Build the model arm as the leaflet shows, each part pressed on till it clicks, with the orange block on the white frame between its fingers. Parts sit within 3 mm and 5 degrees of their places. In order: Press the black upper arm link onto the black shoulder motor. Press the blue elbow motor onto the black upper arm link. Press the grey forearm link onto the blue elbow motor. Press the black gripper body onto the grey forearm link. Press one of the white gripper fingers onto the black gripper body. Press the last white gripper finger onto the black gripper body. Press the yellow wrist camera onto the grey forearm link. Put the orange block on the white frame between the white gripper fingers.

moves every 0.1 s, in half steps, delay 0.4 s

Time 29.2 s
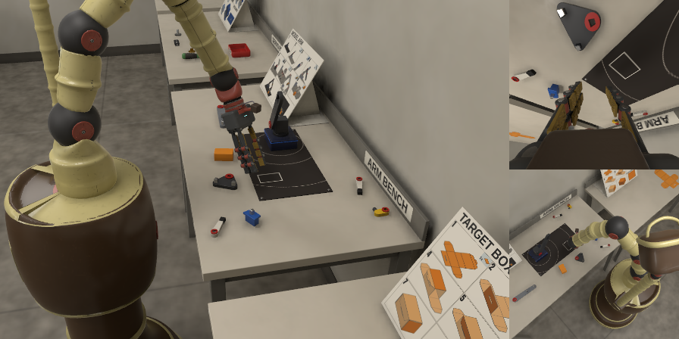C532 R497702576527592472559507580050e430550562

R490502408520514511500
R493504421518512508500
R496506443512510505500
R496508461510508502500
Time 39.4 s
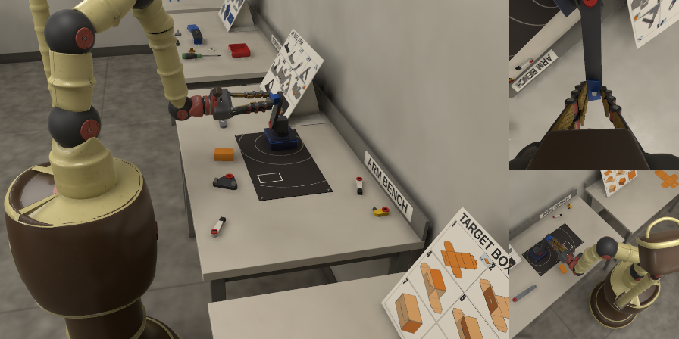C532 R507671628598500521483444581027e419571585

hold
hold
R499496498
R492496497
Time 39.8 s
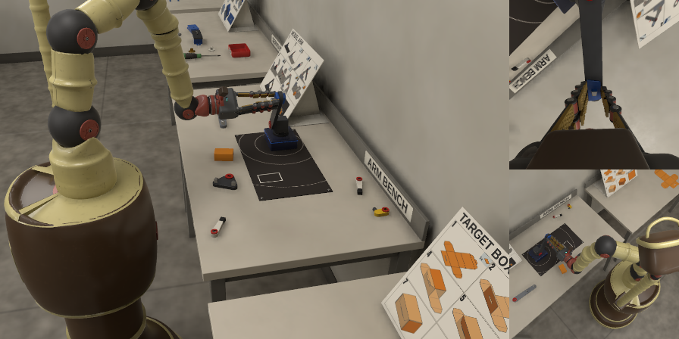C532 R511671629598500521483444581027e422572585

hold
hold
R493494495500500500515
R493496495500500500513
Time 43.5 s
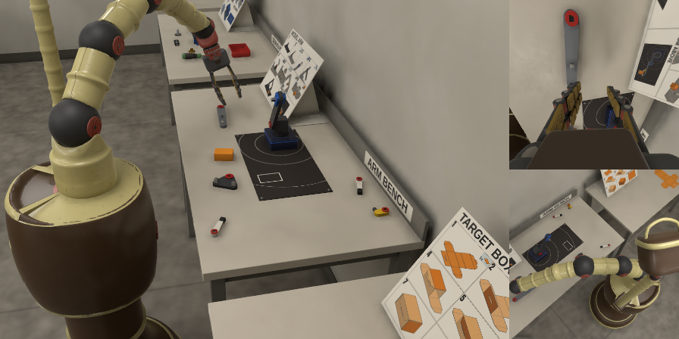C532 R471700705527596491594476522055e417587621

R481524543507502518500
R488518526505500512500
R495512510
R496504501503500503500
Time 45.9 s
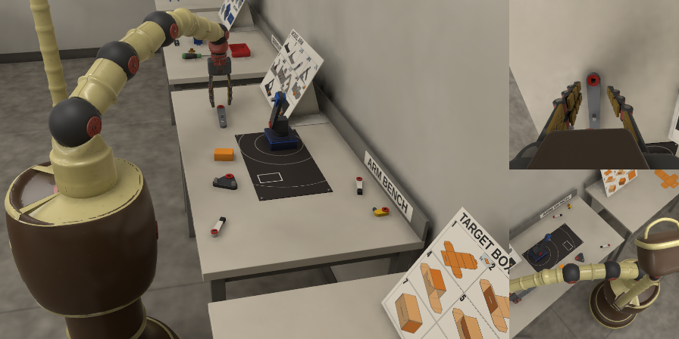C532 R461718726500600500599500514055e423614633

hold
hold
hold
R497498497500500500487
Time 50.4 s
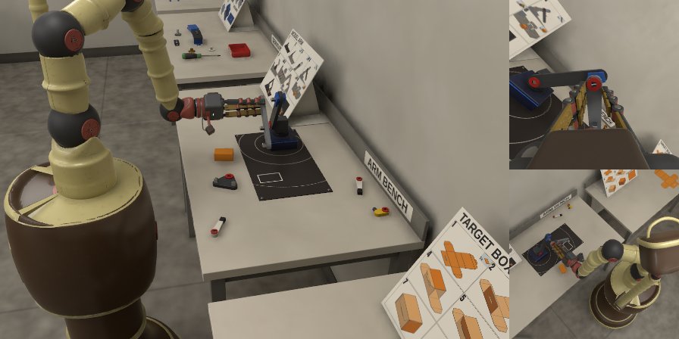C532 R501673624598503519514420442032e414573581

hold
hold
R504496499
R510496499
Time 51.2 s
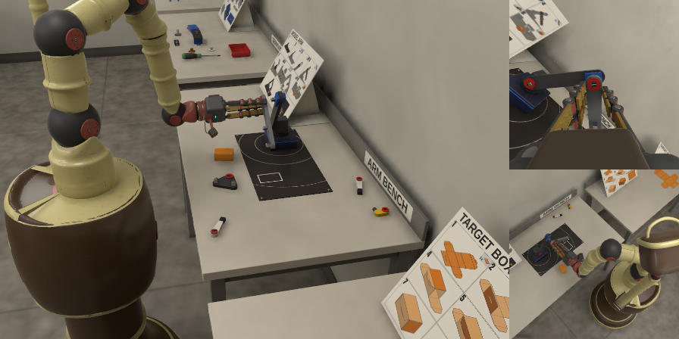C532 R502673624598500520512420441032e415574581

R510494499
R507496499
R503496497500502500500
hold
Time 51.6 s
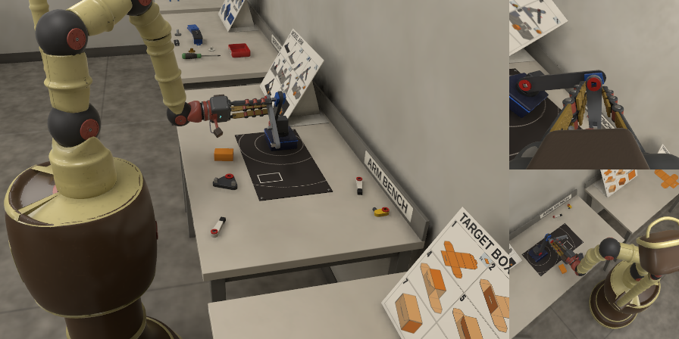C532 R506674624598500520512420441032e417574581

hold
R497496497
R493496495
R486494493
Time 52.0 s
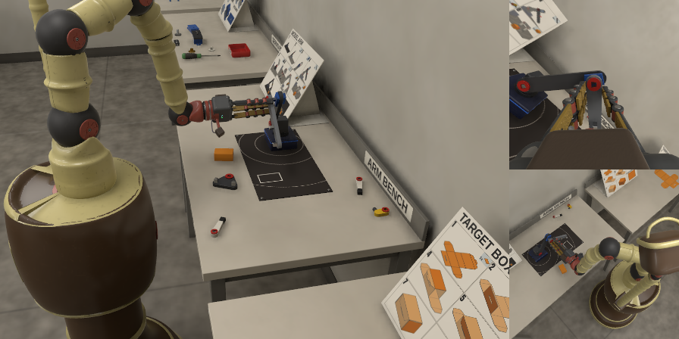C532 R507674625598500520512420442032e418575581

R481494493
R479496494
R486496496
R493496498
hold
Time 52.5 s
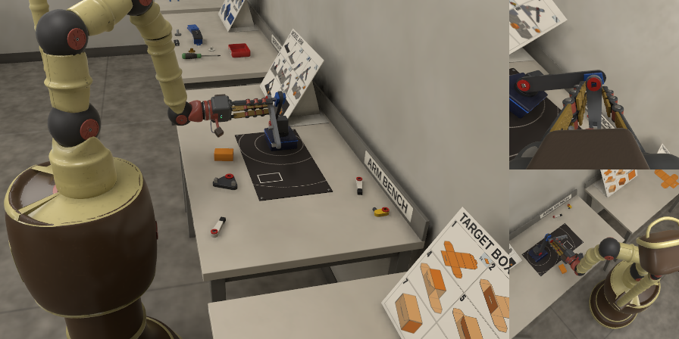C532 R505673624598500520512420441032e416574581

hold
hold
hold
R497496500
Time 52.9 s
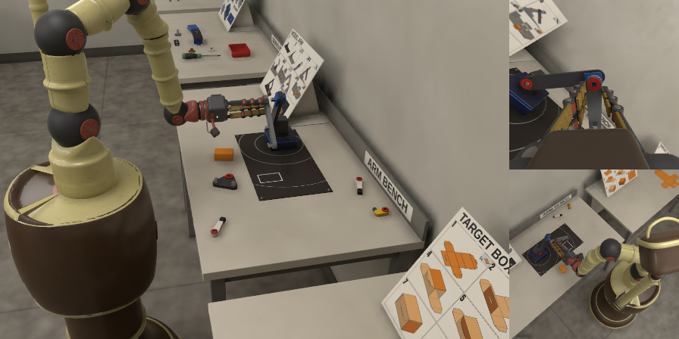C532 R503673624598500520512420441032e416574581

hold
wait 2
R502496499
R507496499501500502500
R511496501
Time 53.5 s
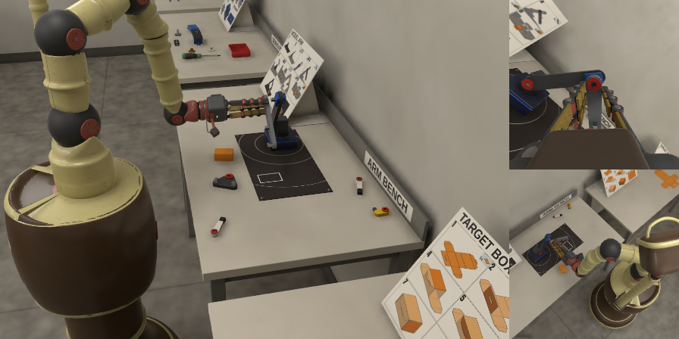C532 R503673624598500520512420441032e416574582

R511496501
R511498501
R510496499
R507496499
R504496499
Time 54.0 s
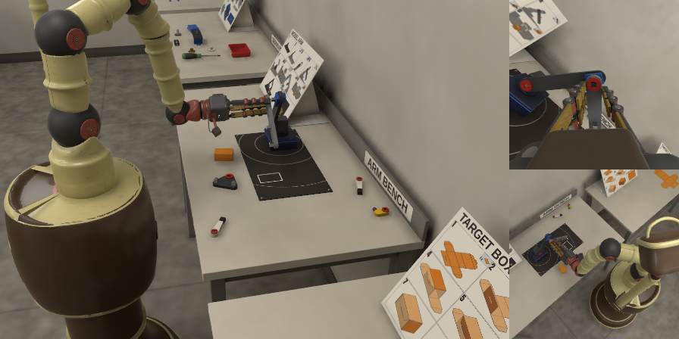C532 R505673625598501520513420441032e416574582

R502496499
hold
hold
R507496499
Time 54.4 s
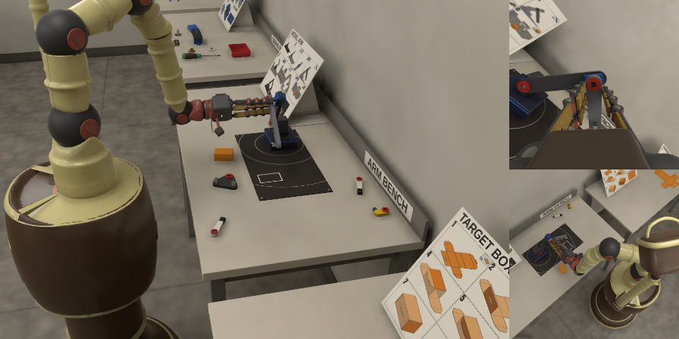C532 R507674625598501520513420441032e417574582

R514496501
R517496501
R514496501
hold
R506496500500500500500
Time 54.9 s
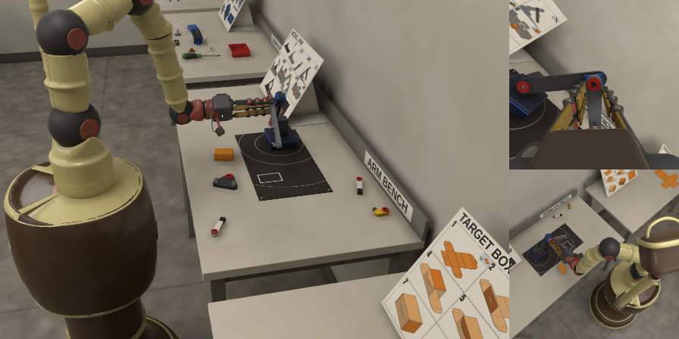C532 R508674625598501520513420441032e418575582

hold
hold
R499496498
R495496497
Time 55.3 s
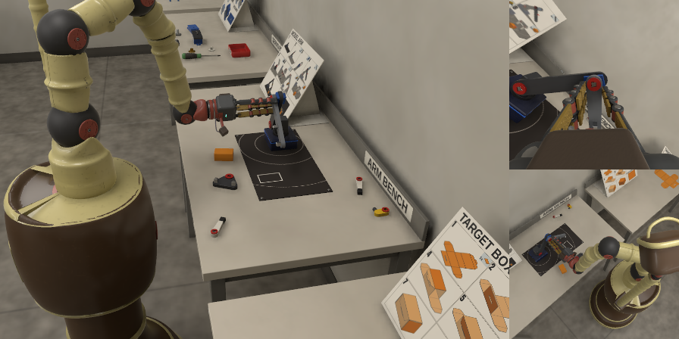C532 R510674625598501520513420441032e419575581

R492496497
hold
hold
R495496497500500500514
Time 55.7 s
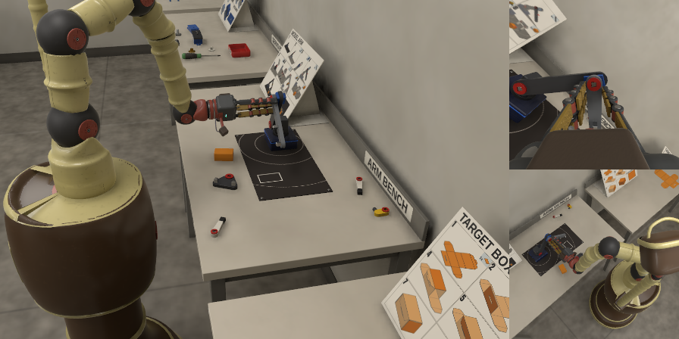C532 R510674625598501520513420441032e419575581

hold
hold
hold
hold
hold
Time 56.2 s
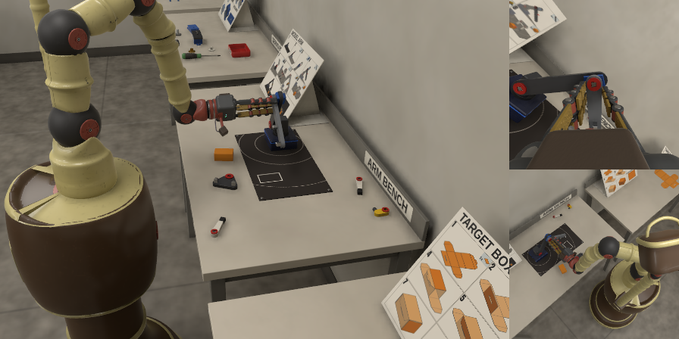C532 R510674625598501520513420441032e419575581

hold
hold
hold
R492496497
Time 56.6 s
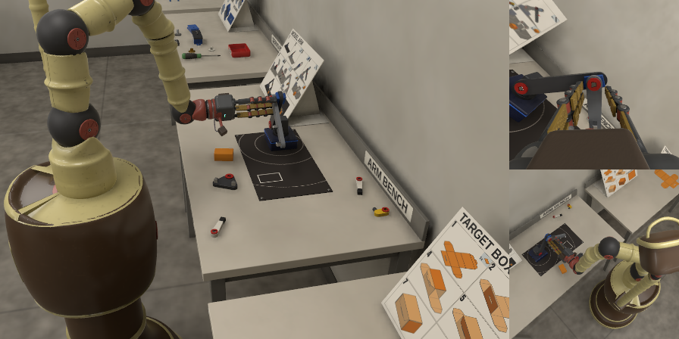C532 R509674625598501520513420441046e419575581

R486496493497502503500
R478496490488506508500
R471496485480512514500
R468500478468518525500
R467502471459522532506
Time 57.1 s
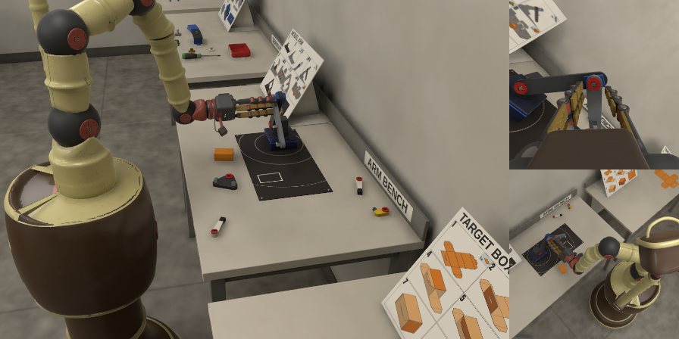C532 R509674625598501520513420441046e418574581

R469504464453526540500
R468508459451526547516
R469512458455524552500
R469516458459522554526
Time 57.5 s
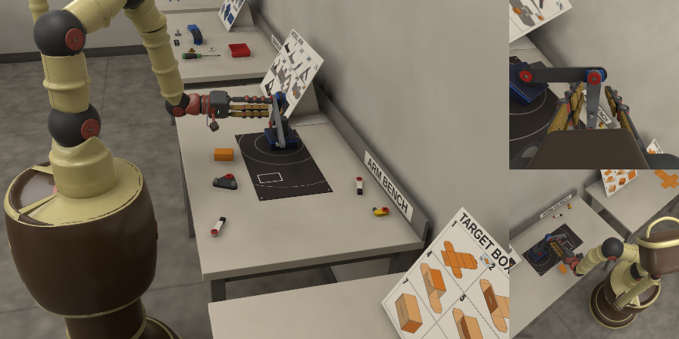C532 R503674622598516510519413454046e411565579

R469520458463520558500
R469526458468516561524
R469532461477508562500
R467536462482502562513
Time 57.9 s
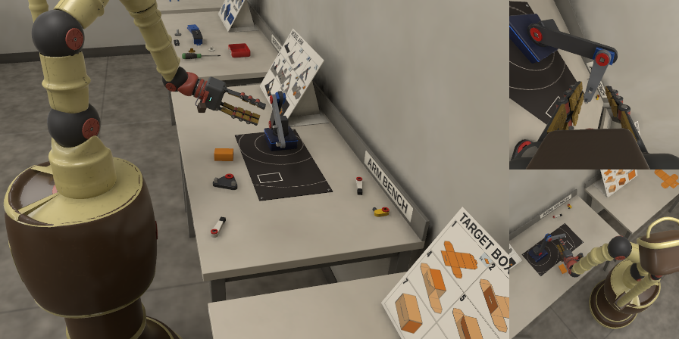C532 R497676614588545485541412478056e408555576

R467538468490494562500
R469540474495486562505
R472542474501478557500
R475542474505470551500
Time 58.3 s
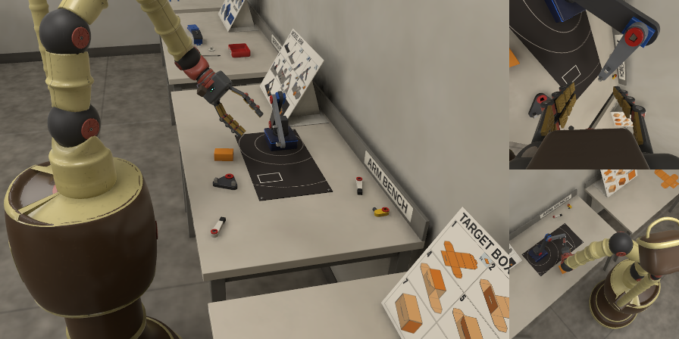C532 R491682607562571467573432491085e411550575

R475538474508464546500
R476534478511458541500
R476532478510454533500
R479530479509450529500
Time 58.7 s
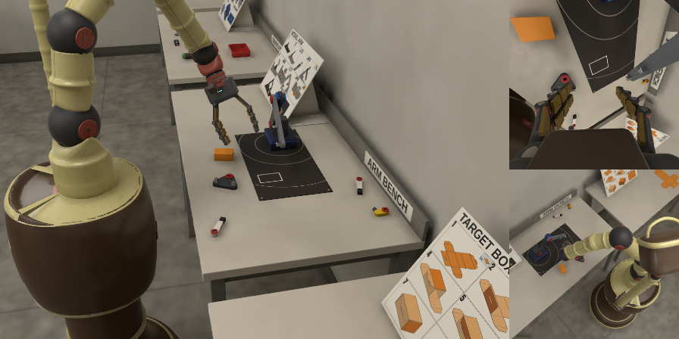C532 R485691602533589470594466502092e417549571

R480528477509448526500
R483526477510446523500
R483524477510442518500
R483524477509440513500
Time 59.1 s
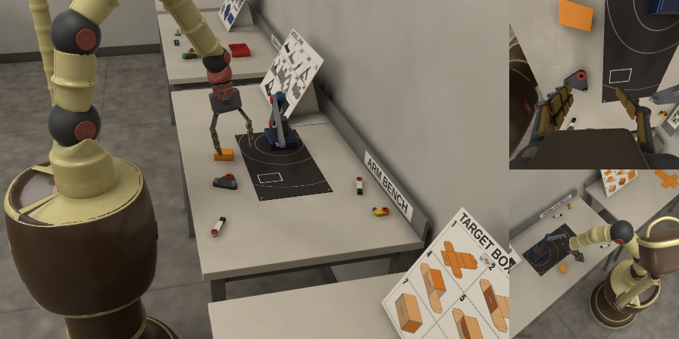C532 R481698598516597482595490530092e421548567

R483524477508436512500
R486522480506436510500
R490520485507440508500
R492516488505450506500
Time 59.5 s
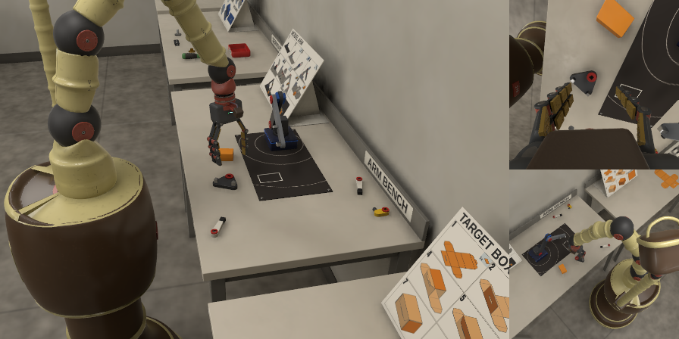C532 R478704594506600493577500563092e425548564

R493512492503462503500
R495506494501474502500
R496502495
hold
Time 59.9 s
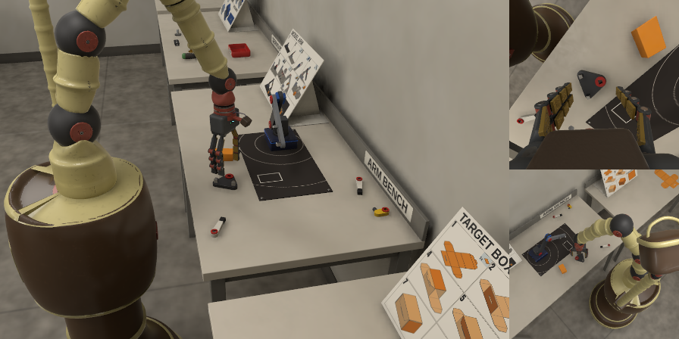C532 R475709591501600499544501590092e429550562

hold
hold
R501508502
R503522503
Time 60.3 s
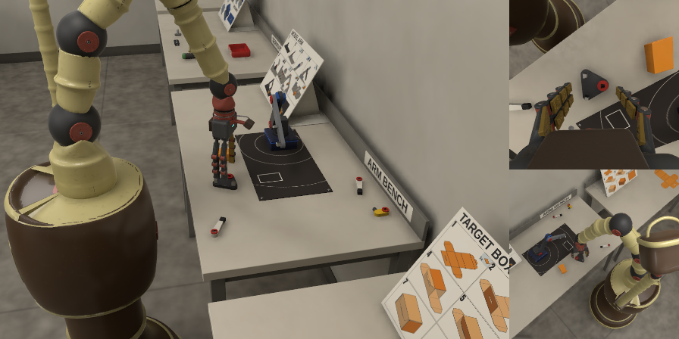C532 R475711590500600500530500595092e430550562

R503538503
R501542502
R499536498
R497524497
R499510498
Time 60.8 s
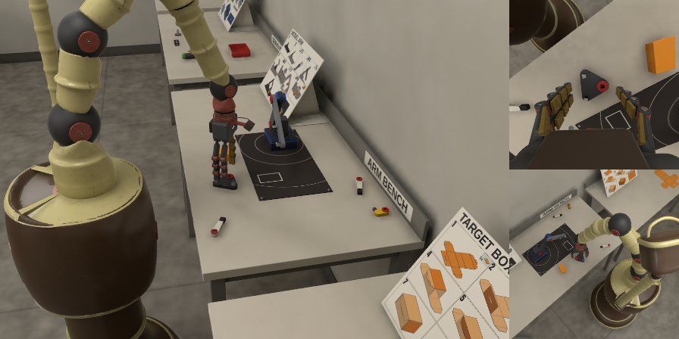C532 R475714590500600499530501595092e433553565

hold
hold
hold
R499496496500498500487
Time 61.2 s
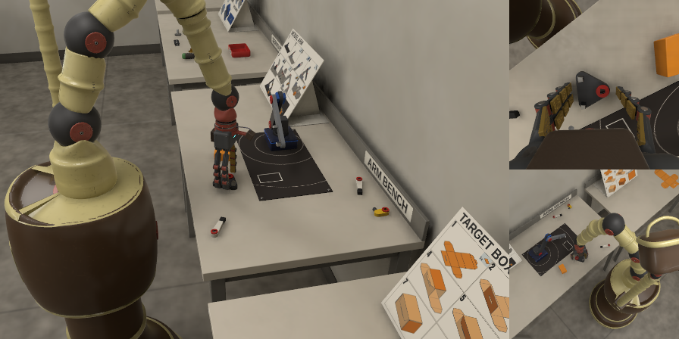C532 R476721591500600499530501595092e437557567

R499496496500498500460
R499496496502500499460
R499496498502500499460
hold
R499496498500500500460
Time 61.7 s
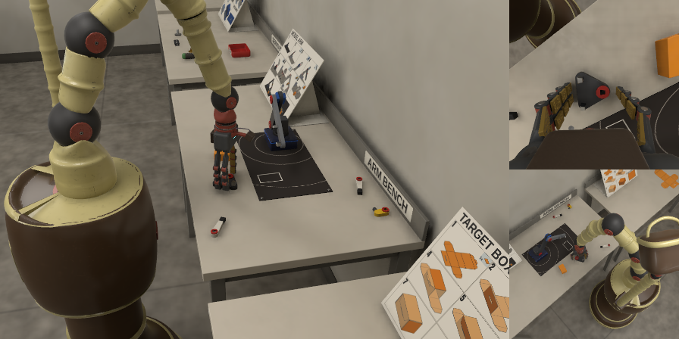C532 R476722591500600499530501595092e437557567

R499498498500500500460
R499498498500500500460
R499498498500500500490
R497498497500500500490
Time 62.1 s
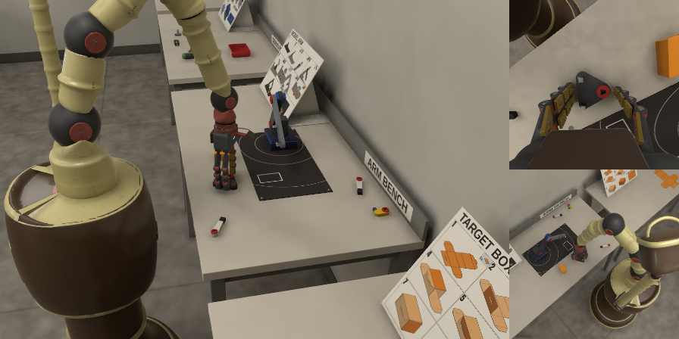C532 R476721591500600500530500596077e437557567

R499498498500500500490
hold
hold
hold
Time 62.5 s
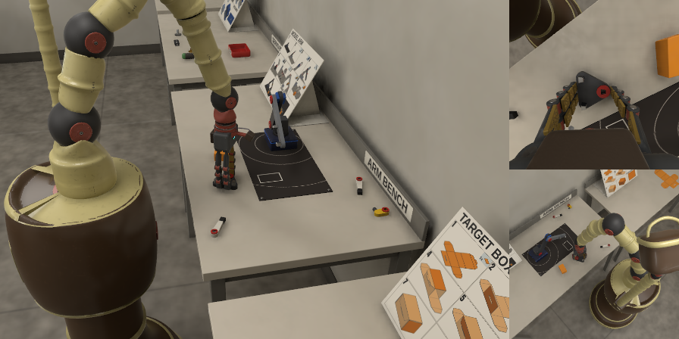C532 R476721591500600500530500595069e437557567

hold
R499492498501502502500
R499484498503506500500
R502476499509514498500
R503470503513524497500
R507466508520540493500
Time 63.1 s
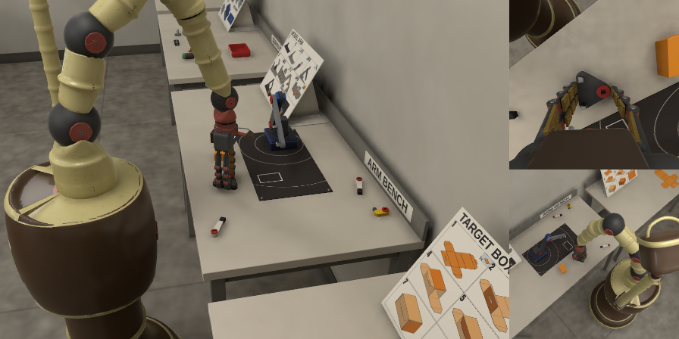C532 R475721591500600500530500595069e437557567

R510466512525552492500
R516466513525560486500
R521466509521564479500
R524464506515562466500
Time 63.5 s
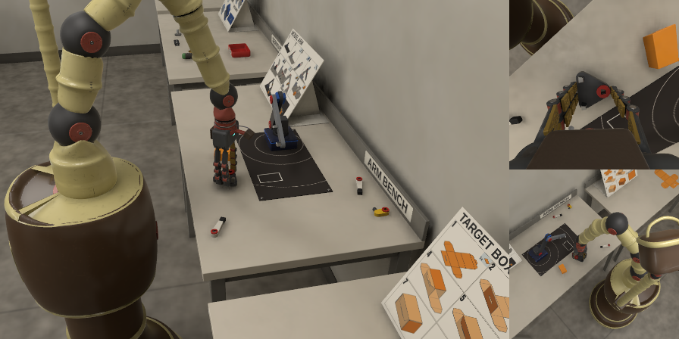C532 R476716592503600508545491589069e433553562

R528462502509556455500
R530462498504544444500e472490538
R535466491501536436500
R536468490503528429500
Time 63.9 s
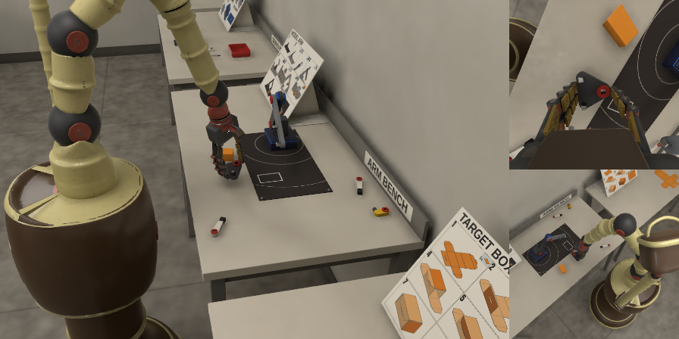C532 R481710594524596517575471559069e424549558

R542470493506522427500
R544478499516514426500
R546486505524506427500
R548492509532500430500
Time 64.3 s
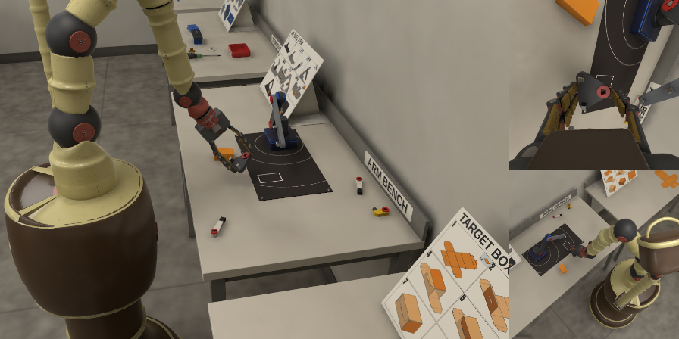C532 R488703593564577508569439538069e420550566

R544496512537496436500
R536498511537492447500
R528500508532490457500
R518498506522492470500
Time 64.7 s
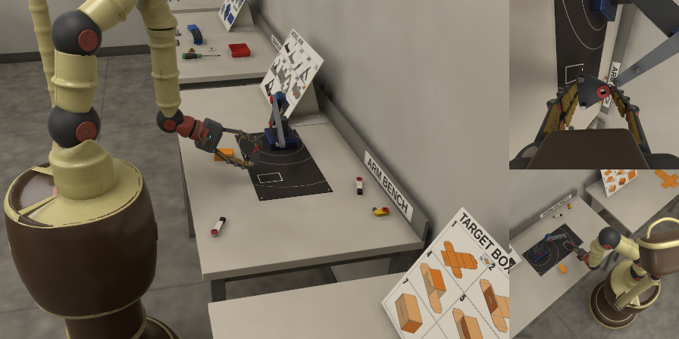C532 R498700593593536510533409523069e430570582

R510500502514494483500
R503498503508496493500
R498500501503498497500
R498496501
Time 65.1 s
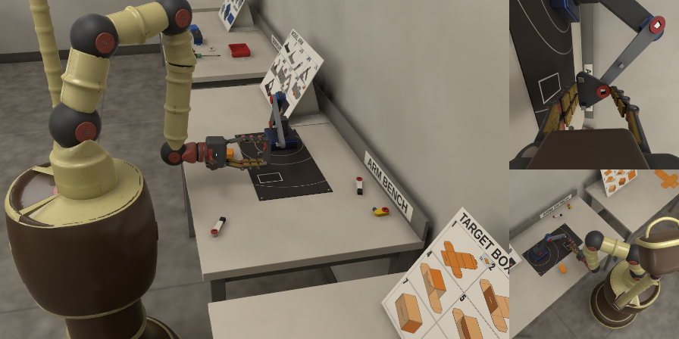C532 R504700595598504519503400503069e443593587

hold
hold
hold
R504496499
